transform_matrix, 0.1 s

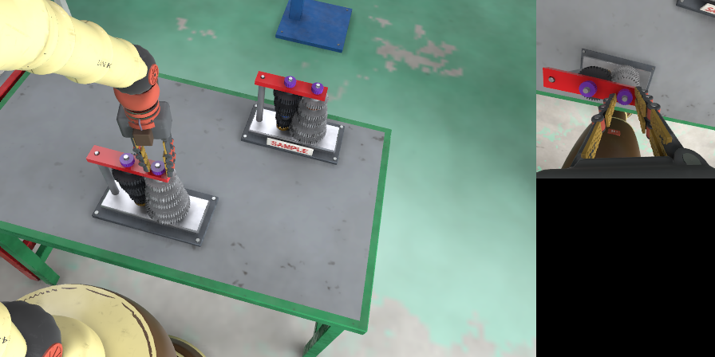R 468 18 233, -1 -1 -100, 31 -95 0, 38. Base. Camera 31 -310 1007, 53 9 -85, 28 -96 7
matrix: 0.951 0.308 -0.006 0.468 0.308 -0.951 -0.006 0.018 -0.008 0.004 -1.000 0.233; gripper: 0.038
base: 0.000 0.000 0.000

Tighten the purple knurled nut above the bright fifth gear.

matrix: 0.950 0.311 -0.007 0.467 0.311 -0.950 -0.010 0.018 -0.009 0.007 -1.000 0.233; gripper: 0.043
